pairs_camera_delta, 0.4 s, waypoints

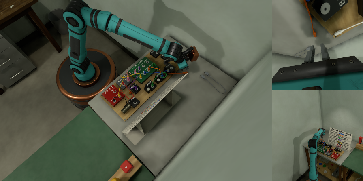R 324 -159 1100, 55 25 80, -24 -87 43, 22. Camera 1019, -7 -43 -90

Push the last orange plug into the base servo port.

position x=+11 y=+32 z=+58 rotation rx=-0.1 ry=+1.0 rz=+1.5
